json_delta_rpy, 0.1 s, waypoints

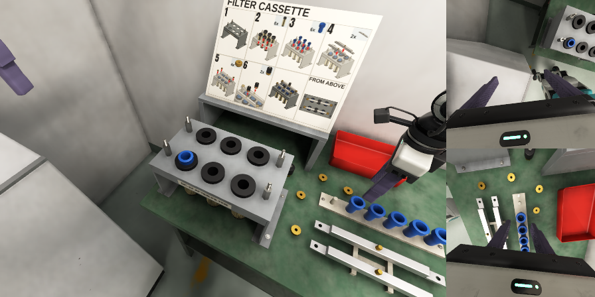R 424 -361 143, -2 -1 -100, 77 -64 -1, 56. L 399 389 428, 0 0 -100, 0 -100 0, 128. Base. Head 3 49. Camera 148 4 593, 65 4 -76, 5 -100 0

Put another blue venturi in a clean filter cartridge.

{"right": {"position": {"x": 0.5, "y": 0.1, "z": -36.3}, "rotation": {"roll": 0.7, "pitch": -0.8, "yaw": 0.0}}, "left": {"position": {"x": -1.1, "y": 0.1, "z": -0.1}}, "base": {"forward": -0.1, "left": 0.1, "turn_left": 0.0}, "head": {"pan": 0.2, "tilt": 0.0}}
